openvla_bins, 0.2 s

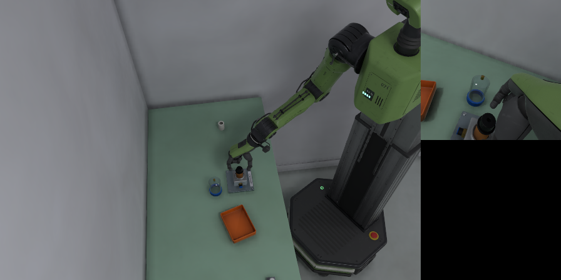R 119 116 1606, 6 77 63, -100 1 8, 39, tips 15 10 124, 15 83 125, 6 44 74, -10 40 66. Camera 1478, -7 -58 -81

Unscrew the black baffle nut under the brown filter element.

128 128 128 128 128 128 86 128 130 128 128 125 128 128 128 128 128 128 128
